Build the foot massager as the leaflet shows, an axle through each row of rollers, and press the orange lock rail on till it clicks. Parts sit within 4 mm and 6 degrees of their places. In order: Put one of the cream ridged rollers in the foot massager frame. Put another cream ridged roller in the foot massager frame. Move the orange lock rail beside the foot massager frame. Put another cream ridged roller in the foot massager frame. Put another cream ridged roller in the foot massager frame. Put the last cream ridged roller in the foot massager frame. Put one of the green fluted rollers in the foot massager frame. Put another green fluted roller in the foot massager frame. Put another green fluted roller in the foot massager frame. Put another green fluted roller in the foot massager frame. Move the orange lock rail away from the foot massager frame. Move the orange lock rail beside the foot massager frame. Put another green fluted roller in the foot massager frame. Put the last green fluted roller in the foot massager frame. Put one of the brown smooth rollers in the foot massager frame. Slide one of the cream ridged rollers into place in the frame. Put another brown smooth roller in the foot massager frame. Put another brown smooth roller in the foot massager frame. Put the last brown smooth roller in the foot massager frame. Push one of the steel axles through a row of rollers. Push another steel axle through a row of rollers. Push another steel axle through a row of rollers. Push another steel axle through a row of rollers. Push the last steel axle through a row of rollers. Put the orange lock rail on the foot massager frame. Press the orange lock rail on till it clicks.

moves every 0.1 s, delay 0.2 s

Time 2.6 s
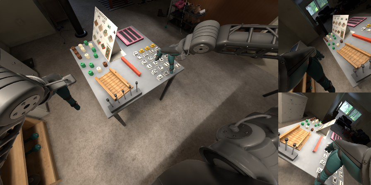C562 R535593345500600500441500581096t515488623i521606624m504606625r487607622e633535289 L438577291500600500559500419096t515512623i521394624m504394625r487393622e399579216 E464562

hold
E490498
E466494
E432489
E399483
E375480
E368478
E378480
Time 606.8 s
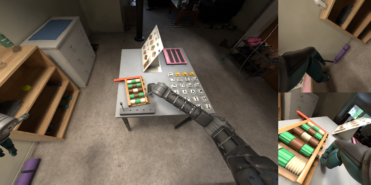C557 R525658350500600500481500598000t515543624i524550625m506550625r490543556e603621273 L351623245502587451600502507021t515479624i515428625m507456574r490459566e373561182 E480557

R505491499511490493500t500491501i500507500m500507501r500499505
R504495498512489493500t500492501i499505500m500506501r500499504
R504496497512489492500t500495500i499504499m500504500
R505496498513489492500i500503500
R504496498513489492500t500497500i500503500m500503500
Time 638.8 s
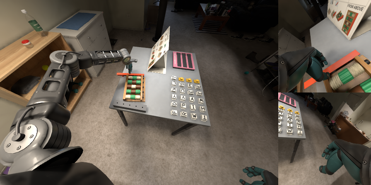C557 R612630228500600500582500557031t515524624i524570625m506570625r490540566e576622133 L480658410499598479495479402027t515474624i524432625m506432625r490459565e417575336 E546557

L479501499507500500500
L477502499507500499500t500502500i500498500m500498500
L481506500506500499500i500499500
L486509500504500500500
L493512500
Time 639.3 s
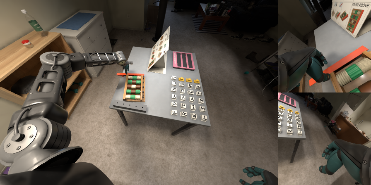C557 R612630228500600500582500557031t515524624i524570625m506570625r490540566e576622133 L472659410500599488494488401034t515478624i524429625m506428625r490459566e409575333 E546557

L497513500
L500513501
L500512500
L501507500
hold
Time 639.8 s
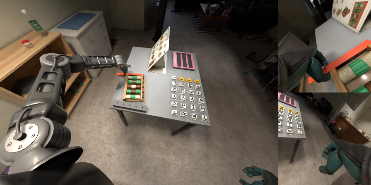C557 R612630228500600500582500557031t515524624i524570625m506570625r490540566e576622133 L469665410499600491494491401035t515478624i524428625m506428626r490459566e407576333 E546557

hold
Lt500498500i500501500m500502500
Lt500494500i500505500m500505500
Lm500505500
Lt500495500i500505500m500506500
Lt500495500i500505500m500506500
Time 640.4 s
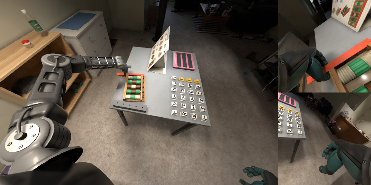C557 R612630228500600500582500557031t515524624i524570625m506570625r490540566e576622133 L469666410499600491494491401029t515475624i524431625m506431626r490459566e408577333 E546557

Lt500496500i500505500m500506500
Lt500501500i500505500m500500499
Lt500494498i500502499m500503498
Lt501484495i499505498m500507497r500500498
Lt502476492i498508497m499511496r500500497
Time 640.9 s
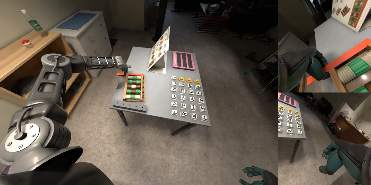C557 R612630228500600500582500557031t515524624i524570625m506570625r490540566e576622133 L469666410499600491494491401022t515473625i524437626m506436626r490459566e408577333 E546557

Li498510497
Li499511496m499512495r500500497
L500497501r500500497
L500493502e499495500
L500487503t502478493i498510497r500500497e499493500
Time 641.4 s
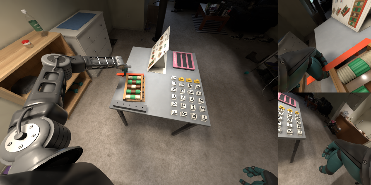C557 R612630228500600500582500557031t515524624i524570625m506570625r490540566e576622133 L469666410499600491494491401018t515470624i524437625m506437625r490459561e408577333 E546557

L501483502
L500479501
L500478500r500499498
L500476500
L500476501
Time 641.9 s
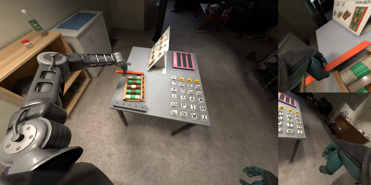C557 R612631227500600500582500557031t515524624i524570625m506570625r490540566e576622133 L469659411499600491494491401018t515470624i523436625m506437625r490459558e406574332 E546557

L501478501r500499499
L500482501
L499489500
hold
hold
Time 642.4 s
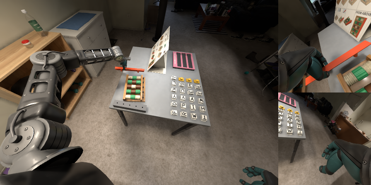C557 R612630228500600500582500557031t515524624i524570625m506570625r490540566e576622133 L469648411499600491494491401018t515470624i523436625m506437625r490458556e403572331 E546557

L501500500
L504499499500503499500
L507499497500506499500
L510500495500509499500
L512500493500512499500
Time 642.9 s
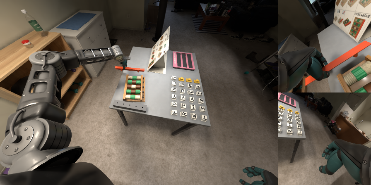C557 R612630228500600500582500557031t515524624i524570625m506570625r490540566e576622133 L470647411500600491492491401018t515470624i523436625m506437625r490458556e403572331 E546557

L514500492500514499500
L515499491500515499500
L516499490500516499500
L516499490500517499500
L515499490500516499500
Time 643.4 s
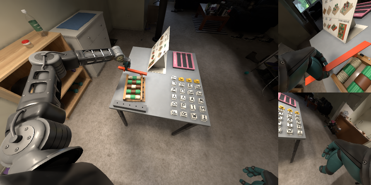C557 R612630228500600500582500557031t515524624i524570625m506570625r490540566e576622133 L476647407499600491469491405018t515470624i523436625m506437625r490458556e402572331 E546557

L516499489499516499500
L516499490499516499500
L516499491500516498500
L515499491500516498500e504498503
L515500490500516499500t500479493r500499499e506497503
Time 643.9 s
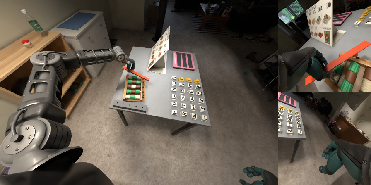C557 R612630228500600500582500557031t515524624i524570625m506570625r490540566e576622133 L485647402498600491443491418018t515470624i523436625m506437625r490458556e403573331 E546557

L516499490500516499500
L517500490499516499500
L517500490499517499500
L517499491499516499500
L516499491500516498500
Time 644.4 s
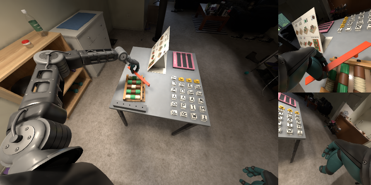C557 R612631228500600500582500557031t515524624i524570625m506570625r490540566e576622133 L493647396497600491422492438018t514470624i523436625m506437625r490457555e406572332 E546557

L516499490500516498500
L515500490500516499500
L516498490499516499500
L515499490499516499500
L515499490500516499500
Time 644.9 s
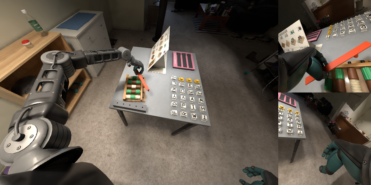C557 R612631228500600500582500557031t515524624i524570625m506570625r490540566e576622133 L502647391496600492407494465018t514470624i523436625m506437625r490457555e412574335 E546557

L516499490500516499500
L517499490499516499500
L517499490499516499500e518500504
L515502490500516499500e517502504
L512508492500513499500e516505503
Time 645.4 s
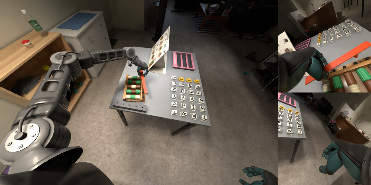C557 R612630228500600500582500557031t515524624i524570625m506570625r490540566e576622133 L510646386496600492400495493018t514470624i523436625m506437625r490457555e420576336 E546557

L507516494500509500500
L503518495500505500500
L500520497
L499517498
L499514499
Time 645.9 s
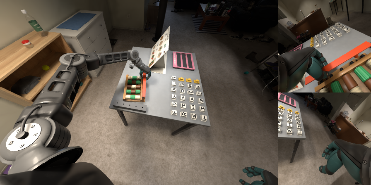C557 R612631228500600500582500557031t515524624i524570625m506570625r490540566e576622133 L513653383495600493400496508018t514470624i523436625m506437625r490457555e425579337 E546557

L499508499
hold
hold
L500500501
hold
hold
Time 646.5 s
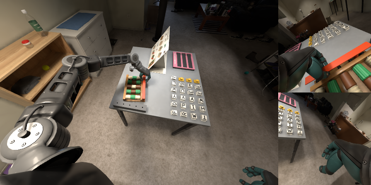C557 R612631228500600500582500557031t515524624i524570625m506570625r490540566e576622133 L513657382495600493400496508018t514470624i523436625m506437625r490457555e425581337 E546557

hold
L500502500499500500500
L500504500499499500500
L500505500498499500500
L500504500498499500500
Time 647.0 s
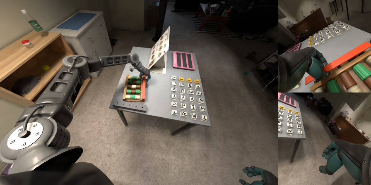C557 R612631228500600500582500557031t515524624i524570625m506570625r490540566e576622133 L513658382496600493400496507018t514470624i523436625m506437625r490457555e426582337 E546557

L500504501
L500504500499499500500
L500504500
L500504500
L500503501
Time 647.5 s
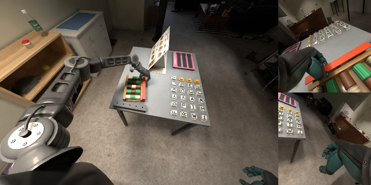C557 R612631228500600500582500557031t515524624i524570625m506570625r490540566e576622133 L513660382496599490400496506018t514470624i523436625m506437625r490457555e427583337 E546557

L500503501
L500503500t502479493
L500500500
hold
hold
hold
